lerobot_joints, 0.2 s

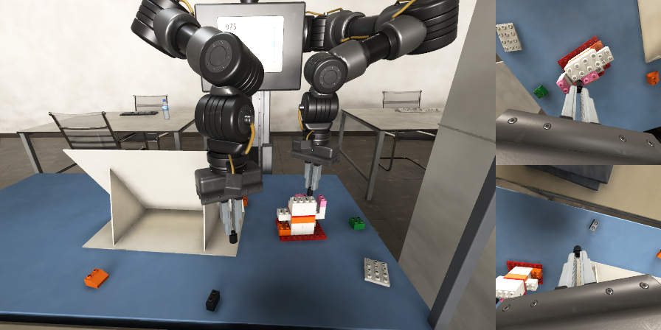R joints 90 -7 -125 48 -63 22 -51, 630 -57 157, 0 0 -100, 37 -93 0, 8. L joints 88 20 -114 112 -68 -11 -44, 434 152 141, 0 0 -100, -69 -72 0, 8. Torso joints 859. Base. Camera 996 -26 436, -92 1 -38, 2 100 -2
{"right_j1.pos": 89.7, "right_j2.pos": -7.1, "right_j3.pos": -124.7, "right_j4.pos": 48.0, "right_j5.pos": -62.6, "right_j6.pos": 21.9, "right_j7.pos": -51.3, "right_grip.pos": 7, "left_j1.pos": 87.8, "left_j2.pos": 20.5, "left_j3.pos": -113.8, "left_j4.pos": 111.8, "left_j5.pos": -67.8, "left_j6.pos": -10.9, "left_j7.pos": -44.0, "left_grip.pos": 8, "t1.pos": 859.1, "forward.pos": 0.0, "left.pos": 0.0, "turn_left.pos": 0.0}

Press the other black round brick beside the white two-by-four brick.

{"right_j1.pos": 89.8, "right_j2.pos": -7.1, "right_j3.pos": -124.7, "right_j4.pos": 48.0, "right_j5.pos": -62.7, "right_j6.pos": 22.0, "right_j7.pos": -51.3, "right_grip.pos": 5, "left_j1.pos": 87.4, "left_j2.pos": 20.3, "left_j3.pos": -114.6, "left_j4.pos": 111.2, "left_j5.pos": -67.0, "left_j6.pos": -11.3, "left_j7.pos": -44.6, "left_grip.pos": 5, "t1.pos": 858.6, "forward.pos": 0.0, "left.pos": 0.0, "turn_left.pos": 0.0}
